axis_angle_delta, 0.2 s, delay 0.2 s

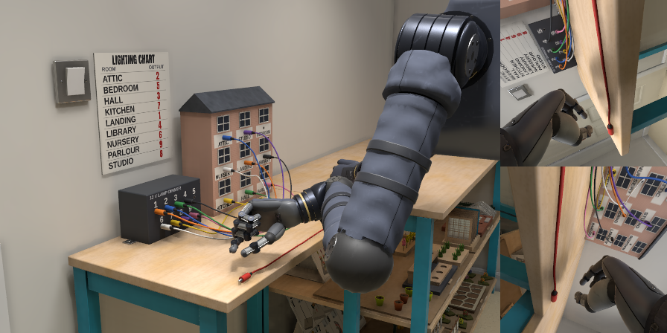R 431 -266 834, 21 -90 -39, 98 22 3, 5, tips 15 32 124, 16 62 125, 7 43 75, -10 40 66, -21 39 59. L 401 280 829, 11 92 -39, -99 12 1, 6, tips 15 -32 124, 16 -62 125, 7 -44 74, -10 -40 66, -21 -39 59. Base. Camera -183 1057 1199, 57 -79 -21, -81 -58 -1

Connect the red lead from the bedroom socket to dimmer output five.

right position: -2.3 -0.6 -1.8; rotation: -0.08 0.10 -0.99 8.2; gripper: 0.6; thumb: 0.0 0.0 0.0; index: 0.0 0.0 0.0; middle: 0.0 0.0 0.0; little: 0.0 0.0 0.0
left position: -2.3 1.3 -1.5; rotation: 0.11 -0.06 0.99 8.1; gripper: 0.6; thumb: 0.0 0.0 0.0; index: 0.0 0.0 0.0; middle: 0.0 0.0 0.0; ring: 0.0 0.1 0.0; little: 0.0 -0.1 -0.1
base: 0.0 0.0 0.0
